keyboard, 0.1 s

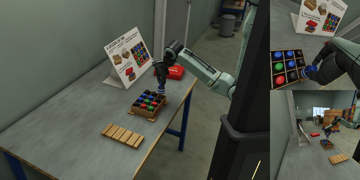R 137 687 1092, 6 100 -6, -28 7 96, 8, tips 19 36 148, 21 73 150, 8 54 75, -13 51 67. Base. Camera 842, -1 56 83, 100 1 0

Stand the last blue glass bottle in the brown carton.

> d2 f5 w1 x8
